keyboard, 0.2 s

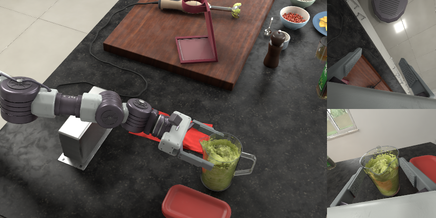R 156 898 664, 92 22 -33, -34 0 -94, 94. L -359 783 1265, 0 100 0, -36 0 93, 104. Camera 1025, 2 74 67, 100 -2 0

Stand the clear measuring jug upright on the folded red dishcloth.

R> a15 w5 x19
